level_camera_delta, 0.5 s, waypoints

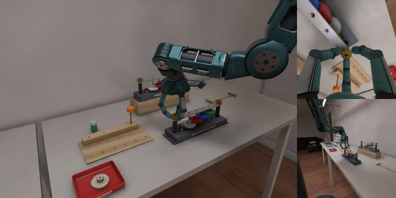R 89 353 654, 0 100 -1, -60 0 -80, 27, tips 0 -21 150, 20 12 151, -18 11 151. Base. Camera 1257, -1 40 92, 100 3 0

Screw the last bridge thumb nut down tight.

R500499500500397501499t500502500i500500500m501499500 B500500500
